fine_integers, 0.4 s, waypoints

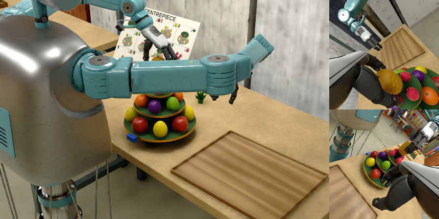R 483 -310 1083, -1 0 -100, -21 98 0, 42, tips 15 18 124, 21 75 126, 4 75 125. L 442 -54 1138, 0 1 -100, -22 97 1, 76, tips 15 -1 124, 21 -92 125, 4 -92 125. Base. Camera -697 -1176 1897, 62 60 -51, 69 -73 -2
48274,-30993,108270,3262,-31192,-53,4191,1482,1814,12442,2141,7502,12567,407,7506,12502,44243,-5385,113783,-3511,31179,190,7586,1501,-135,12428,2103,-9233,12523,378,-9211,12539,0,0,0

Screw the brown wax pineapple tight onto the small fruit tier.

48287,-30995,108256,3265,-31197,-44,4223,1497,1736,12443,2139,7508,12564,409,7513,12498,44202,-5517,113801,-13570,28283,63,7649,1489,-138,12424,2098,-9264,12511,381,-9193,12533,-2,6,0
